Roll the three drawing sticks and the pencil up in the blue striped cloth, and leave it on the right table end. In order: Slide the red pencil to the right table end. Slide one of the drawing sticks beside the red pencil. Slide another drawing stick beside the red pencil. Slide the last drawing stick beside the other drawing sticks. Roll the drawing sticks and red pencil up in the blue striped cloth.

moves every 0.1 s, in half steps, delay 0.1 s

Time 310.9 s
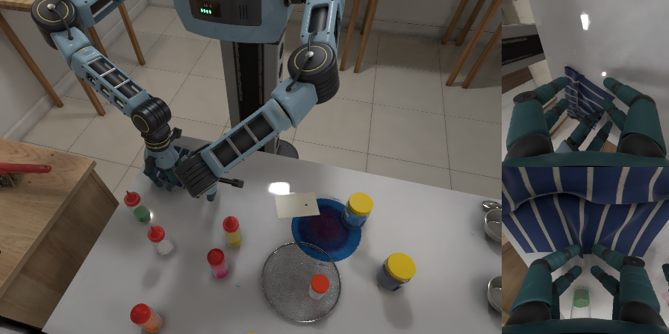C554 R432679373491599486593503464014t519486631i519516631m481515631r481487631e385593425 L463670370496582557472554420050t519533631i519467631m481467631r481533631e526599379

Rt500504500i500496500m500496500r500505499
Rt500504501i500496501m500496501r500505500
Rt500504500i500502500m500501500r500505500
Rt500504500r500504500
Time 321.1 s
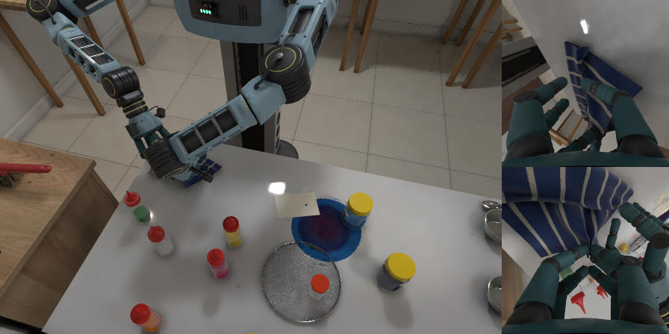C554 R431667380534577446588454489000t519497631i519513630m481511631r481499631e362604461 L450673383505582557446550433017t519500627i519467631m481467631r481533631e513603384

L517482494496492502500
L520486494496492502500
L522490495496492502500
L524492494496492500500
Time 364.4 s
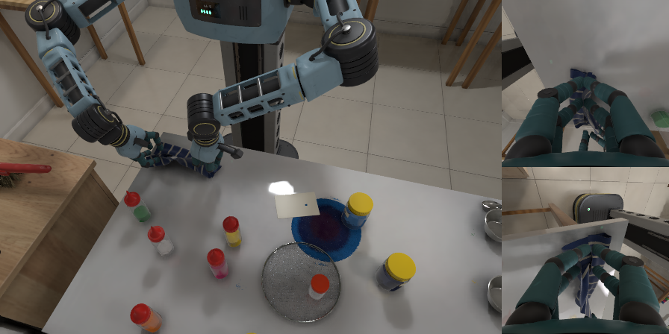C554 R420674390527591531524462590000t519500631i519516631m481518631r481485631e373600438 L463668380491597521455515412000t519503632i519492633m481490633r481504633e541586377

Ri500494500m500495500r500506500
Ri500494500m500495500r500506500
Ri500493500m500495500r500506500
Ri500492499m500495500r500506500
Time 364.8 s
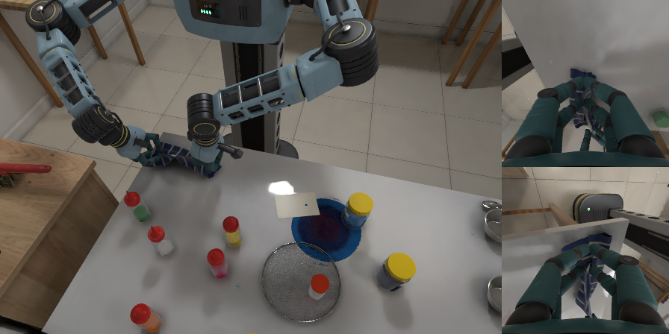C554 R420674390527591531524462589000t519499632i519512632m481513631r481491631e373600438 L463668380491597521455515412000t519503632i519492633m481490633r481504633e541586377

Ri500492499m500495500r500506500
Ri500491498m500495500r500506500
Ri500490498m500494500r500506499
Rm500493499
Rm500491498
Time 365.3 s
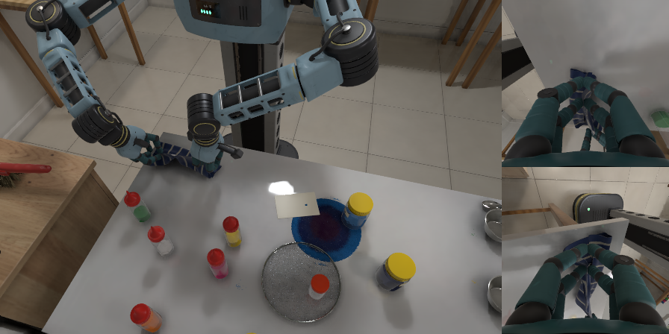C554 R420674390527591531524462589000t519497633i519509633m481510633r481494633e373600438 L463668380491597521455515412000t519503632i519492633m481490633r481504633e541586377

Rt500506497i500491496m500492497r500509496
Rt500509495i500486493m500488494r500514493
Rt500512494i500481491m500483492r500519491
hold
Ri500482491m500483492r500518491
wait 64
R506494504495502503500 L504492498497502499500
R509488504491502505500 L507488496496504500500
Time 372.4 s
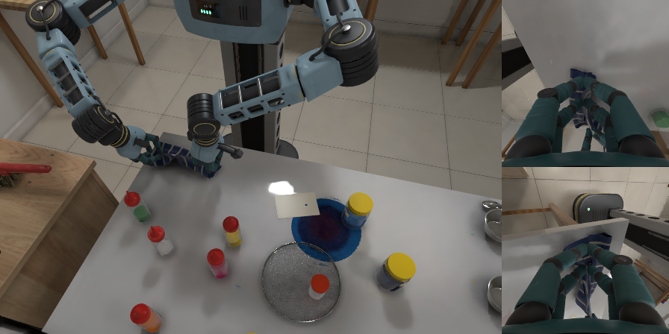C554 R420674390527591531524462590000t519497632i519508633m481509633r481494633e373600438 L463667380491597521455515412000t519503632i519492633m481490633r481504633e541586377

R514478506484504508500 L509482495489504501500
R517470507479506511500 L513480498487504502500
R519468511476506515500 L516482501483504502500
R522468516476508515500 L518486504483502502500e517474503
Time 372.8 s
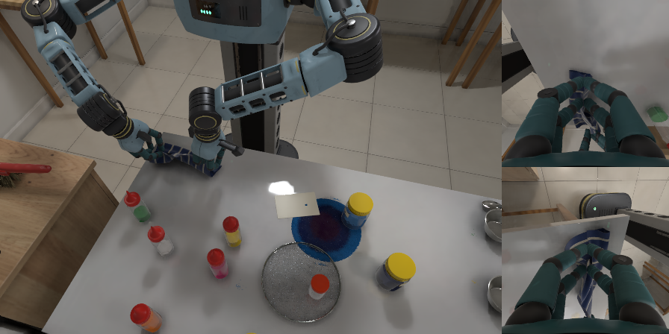C554 R422670391523595521528472592000t519497632i519508633m481509633r481494633e371598440 L464665379491598515453509412000t519503632i519492633m481490633r481504633e542584377

R523470519476508515500 L520488508483502502500
R524472526476508515500 L518490509484502504500
R524474528477508516500 L517492511482502505500
R523478531477508516500 L514496513482502505500
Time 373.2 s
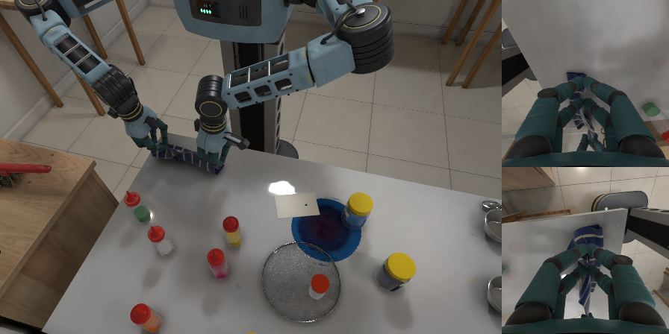C554 R425665394515599507534489593000t519497632i519508633m481509633r481494633e368594444 L467663379489599506452500412000t519503632i519492633m481490633r481504633e546580378

R521486532477508516500e494482505 L513500516482502505500
R519494533477506516500 L512502519484502504500
R518498531475506517500 L513504520484502504500
R517500529477504516500 L512502519484502504500
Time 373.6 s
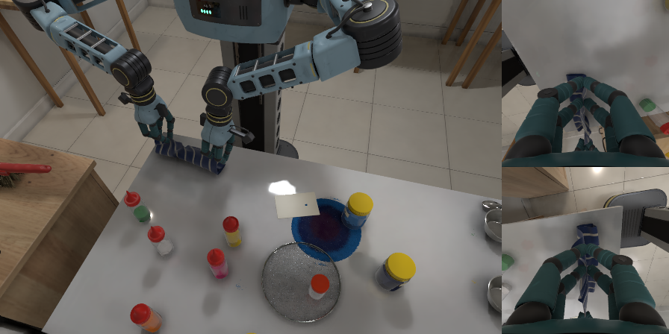C554 R428663398505600493538505592000t519497632i519508633m481509633r481494633e366592445 L469664381486599496451489413000t519503632i519492633m481490633r481504633e549578378

R515500526480504513500 L510502515487500505500
R513500520485504510500 L507500514488500504500
R509500513490502507500 L505500509
hold
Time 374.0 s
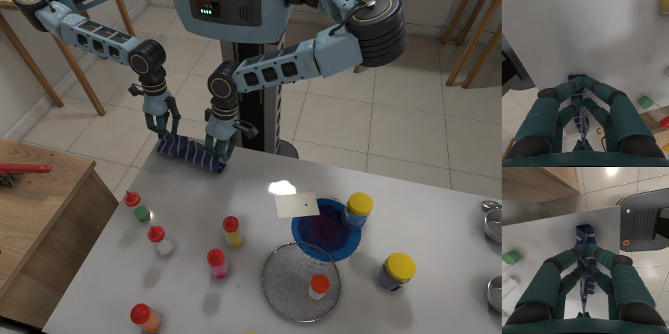C554 R430663402497598481540518590000t519497632i519508633m481509633r481494633e367592445 L471664383484598488451481415000t519503632i519492633m481490633r481504633e550577378

R502500504498500501500
R501500502
hold
hold
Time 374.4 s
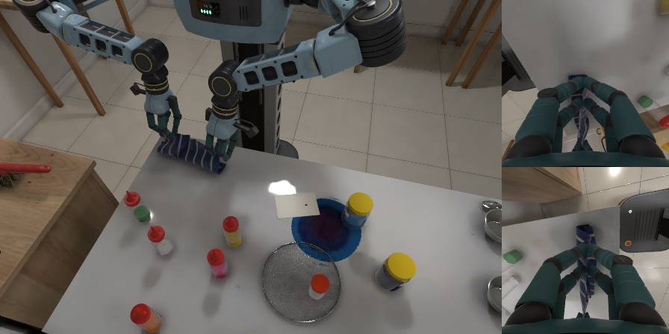C554 R430663402496598480540520590000t519497632i519508633m481509633r481494633e367592444 L471664384484598487451481415000t519503632i519492633m481490633r481504633e550577378

hold
hold
hold
hold
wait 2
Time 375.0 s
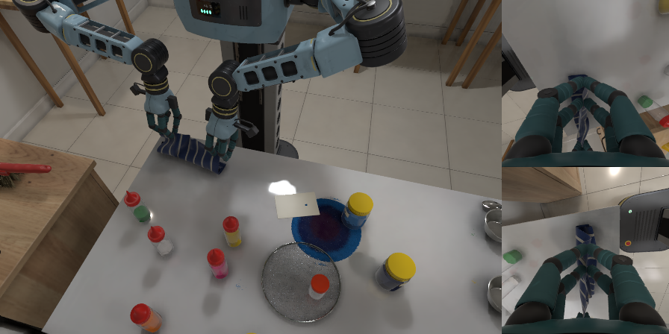C554 R430663402496598480540520590000t519497632i519508633m481509633r481494633e367592444 L471664384484598487451481415000t519503632i519492633m481490633r481504633e550577378

hold
hold
hold
hold
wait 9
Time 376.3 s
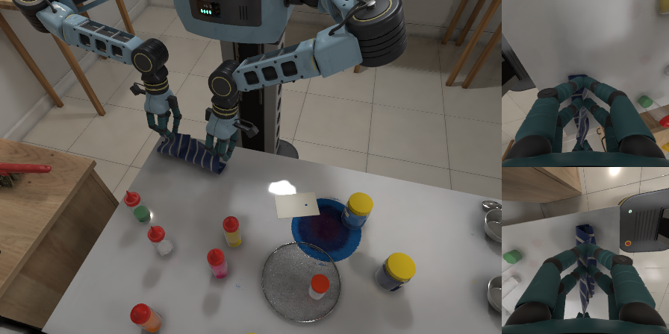C554 R431663402496598480540520590000t519497632i519508633m481509633r481494633e367592444 L471664384484598487451481415000t519503632i519492633m481490633r481504633e550577378

hold
hold
hold
hold
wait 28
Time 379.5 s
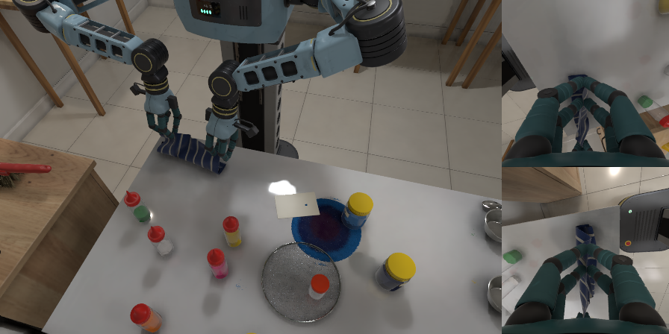C554 R431663402496598480540520590000t519497632i519508633m481509633r481494633e367592444 L471664384484598487451481415000t519503632i519492633m481490633r481504633e550577378

hold
hold
hold
hold
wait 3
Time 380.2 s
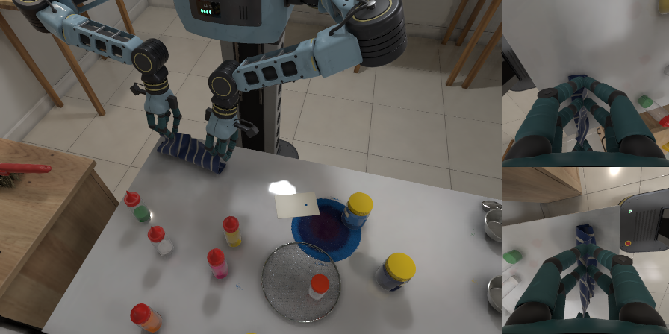C554 R431663402496598480540520590000t519497632i519508633m481509633r481494633e367592444 L471664384484598487451481415000t519503632i519492633m481490633r481504633e550577378

hold
hold
hold
hold
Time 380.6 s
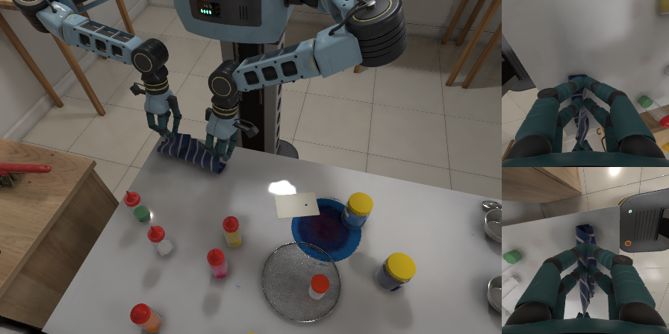C554 R431663402496598480540520590000t519497632i519508633m481509633r481494633e367592444 L471664384484598487451481415000t519503632i519492633m481490633r481504633e550577378

hold
hold
hold
hold
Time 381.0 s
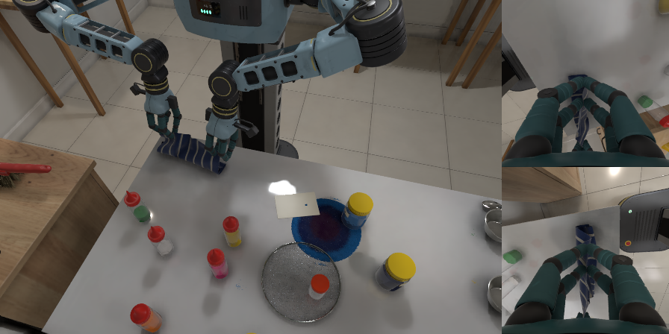C554 R431663402496598480540520590000t519497632i519508633m481509633r481494633e367592444 L471664384484598487451481415000t519503632i519492633m481490633r481504633e550577378

hold
hold
hold
hold
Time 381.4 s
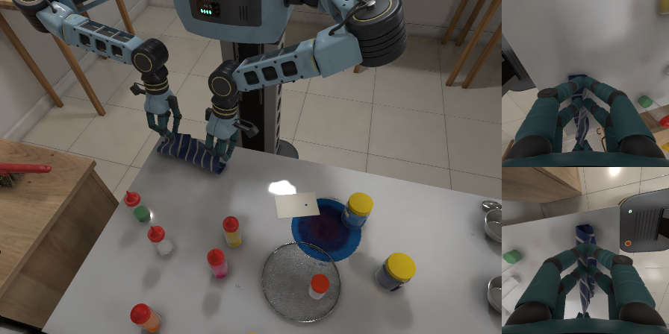C554 R431663402496598480540520590000t519497632i519508633m481509633r481494633e367592444 L471664384484598487451481415000t519503632i519492633m481490633r481504633e550577378

hold
hold
hold
hold
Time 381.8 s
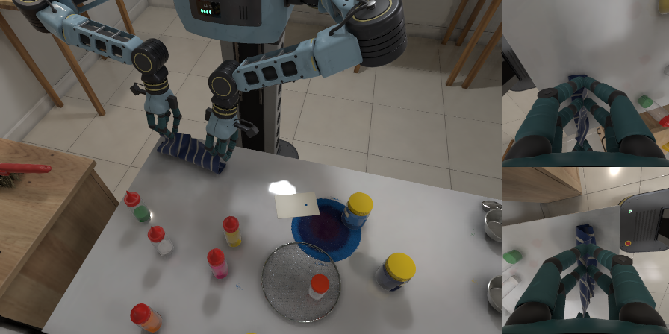C554 R431663402496598480540520590000t519497632i519508633m481509633r481494633e367592444 L471664384484598487451481415000t519503632i519492633m481490633r481504633e550577378

hold
hold
hold
hold
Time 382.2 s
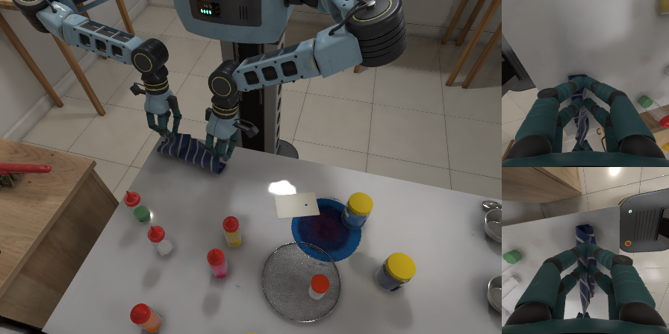C554 R431663402496598480540520590000t519497632i519508633m481509633r481494633e367592444 L471664384484598487451481415000t519503632i519492633m481490633r481504633e550577378

hold
hold
hold
hold
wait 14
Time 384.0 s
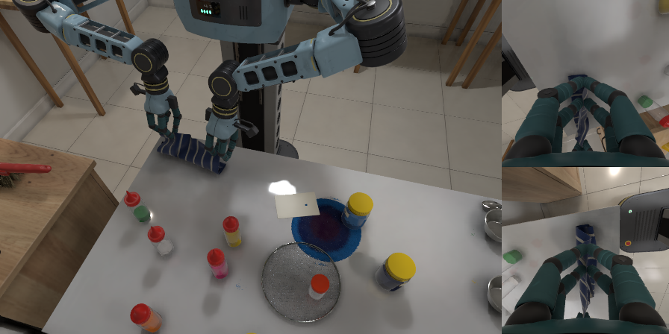C554 R431663402496598480540520590000t519497632i519508633m481509633r481494633e367592444 L471664384484598487451481415000t519503632i519492633m481490633r481504633e550577378

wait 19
R503502505498500501500 L504502507498500501500
R507504510496500502500 L506504512495500503500
R511506517496500505500 L512508519492500502500
R515510524494500505500 L515512524490500503500e500500500
